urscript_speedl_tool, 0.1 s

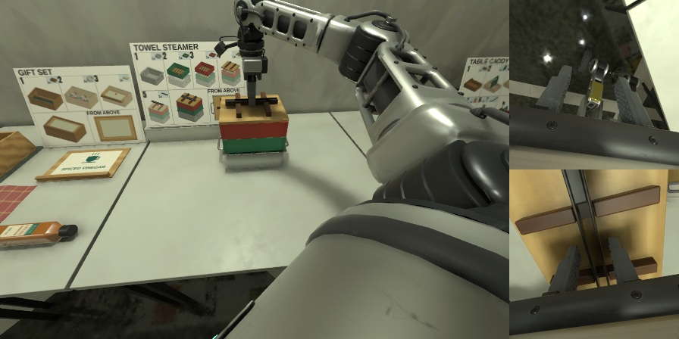R -10 233 544, 0 100 0, -9 0 100, 36. L -390 226 -29, 0 100 0, 60 0 80, 55. Base. Head -40 46. Camera 458, 0 72 70, 100 0 0

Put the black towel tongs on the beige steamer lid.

speedl(in_tool([0.000, 0.000, -0.010, 0.00, 0.00, 0.00]), a=5) # right
rq_move(171) # right
speedl(in_tool([0.000, 0.000, 0.000, 0.00, 0.00, 0.00]), a=5) # left
rq_move(127) # left
set_base([0.000, 0.000, 0.00])
set_head([0.00, 0.00])
